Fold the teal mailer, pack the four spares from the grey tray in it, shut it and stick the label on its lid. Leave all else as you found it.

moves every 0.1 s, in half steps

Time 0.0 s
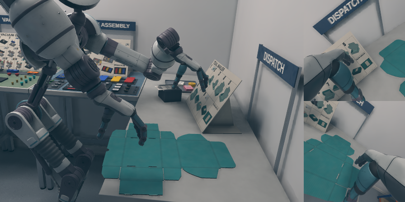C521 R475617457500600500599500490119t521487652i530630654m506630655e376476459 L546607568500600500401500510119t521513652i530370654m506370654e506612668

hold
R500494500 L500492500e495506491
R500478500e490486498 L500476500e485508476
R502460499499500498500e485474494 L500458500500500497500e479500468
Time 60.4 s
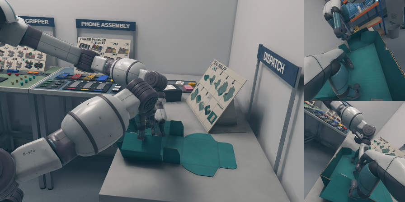C521 R496628487503599513526486596023t524528633i525590635m509554593e406609387 L508650517501600497478503598040t522483645i522399650m509446593e416589611

R505516519t500499501 Lt501500500
R505502506t500499501
R508468504t500499501
R515438503498500504500t500499500
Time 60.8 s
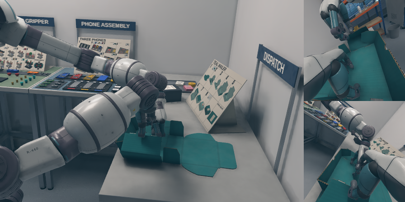C521 R497624489503599513526486596025t524527634i525590635m509554593e408609389 L508650517501600497478503598040t522483645i522399650m509446593e415589611

R540438488496498511500 Li500491501
R566460470495496519500
R581478457493496526500
R587488452491496528500 Li500491501
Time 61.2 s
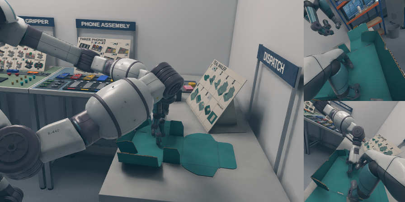C521 R507616483491599510525493597025t524526633i525590635m509554593e420598395 L507650517501600497478503598040t522482645i522399650m509446593e415589611

R586492451492496525500 Lt501501500
R579494451492496525500
R552496468 Li499491502
R521500488
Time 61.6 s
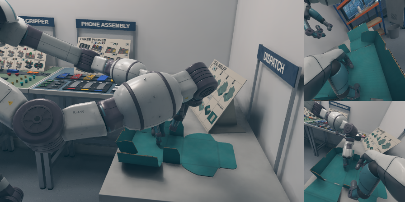C521 R521614474474596505523501597025t524526633i525590635m509554593e432585405 L508650517501600497479503598040t522483645i522399650m509446593e415589611

R503504497497500500500
hold
hold
Lt500500501i500490501
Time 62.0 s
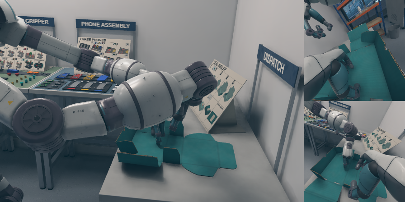C521 R521613474474597504523502597025t524526633i525590635m509554593e432585405 L507650517501600496478504598040t522483645i521399650m509446593e415590611

Rt501497505i500504507m500500505
Rt501487515i500517516m499504524 Lt499500500
Rt502473519i502530518m497529550
Rt501470513i504528510m497566552
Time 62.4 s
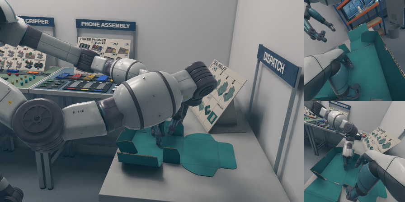C521 R521613474474597504523502597068t525505652i525618655m506570636e432585405 L507650517501600497478504598040t522483645i521399650m509446593e415589611

Rt497476503i505519500m499561531 Li500490500
Rm500538508
Rt497494498i502503499m500519500
hold
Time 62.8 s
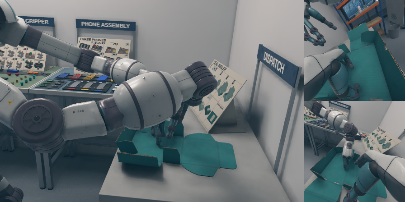C521 R521613474474597504523502597116t522488652i529625655m506624655e432585405 L507650517501600497478503598040t521482645i521399649m509446593e415589611

hold
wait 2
Li500491502
R506510498t500508502i500499500m500498500
R509524495t500511502i500496500m500495500
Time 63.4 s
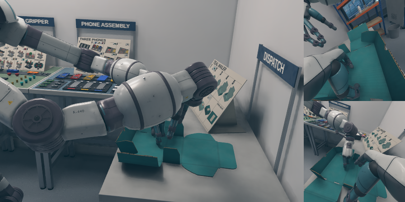C521 R521614473475597504523502597115t522491653i530624655m506629655e432585405 L507650517501600497478503598040t521483645i521399650m509446593e415589611

R513540494t500513501i500493500m500492500
R515546493t500512500i500495499m500490500
R515546493t499510500i500496498m500489500 Li501490501
R513546494t499510500i500495499m500489500
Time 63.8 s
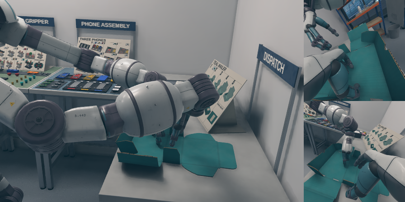C521 R523623472474596505523502597089t521506653i530616655m506616655e432587407 L507650517501600497478503598040t521482645i521399650m509446593e415590611

R512546496t500510500i500493500m500490500e500506503
R507544496t500511500i500491500m500490500e497506500
R503540497t500510500i500490500m500490500
R500536500t500509500i500489500m500489500
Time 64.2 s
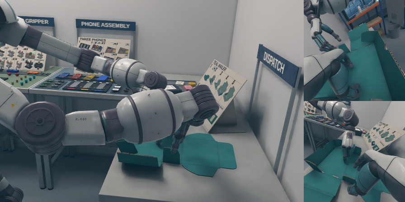C521 R524631472474597504523502597064t521519653i530604655m506602655e432588408 L507650517501600497478503597040t522482645i522399650m509446593e415590611

R497536500t500508500i500489500m500489500
R496536501t500508500i500489500m500489500
R496534501t500501500i500494500m500495500
R496536501t500502500i500495500m500495500
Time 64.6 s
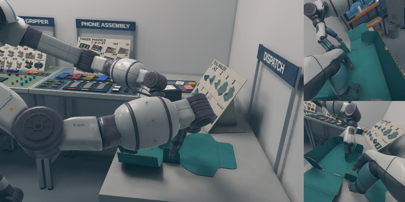C521 R522638472474597504523502597046t521525653i529592655m506591655e430592408 L507650517501600497478503597040t521482645i522399650m509446593e415590611

R496532501t500501499m500498499 Li500490501
R498520501t501510498i500492499m500496499
R502508499t500501500i500498500m500499500
Rt500504500i500496499m500498500
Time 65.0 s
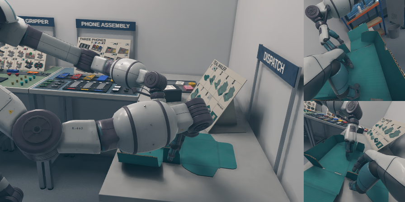C521 R522641473475597504523502597035t522531652i529586654m506588654e429593408 L507650517501600497478503598040t521482645i522399650m509446593e415590611

Rt500497501i500502500m500501501
Rt500499500i500499500m500499500
Rt500502500i500497500m500496500
Rt500504500i500496500m500495500
Ri500496500m500495500
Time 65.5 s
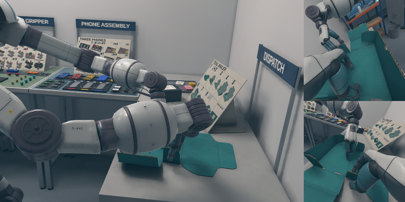C521 R521641472474597504523502597030t522532653i529583654m506584654e429594408 L507650517501600497478503598040t521482645i522399650m509446593e415590611

Rt500503500i500496500m500495500
Rt500503500i500496500m500495500
Rt500503500i500496500m500495500
Rt500503500i500496500m500495500
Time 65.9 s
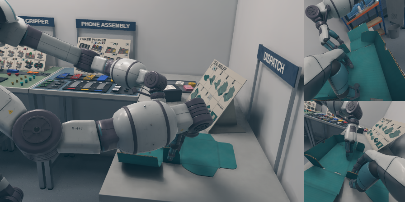C521 R521641472474597504523502597021t522536653i529578654m506577654e429594408 L507650517501600497478503598040t521482645i522399650m509446593e415590611

Rt500504500i500496500m500495500
Rt500504500i500496500m500495500
Rt499504500i500496500m500495500
Rt499504500i500496500m500495500
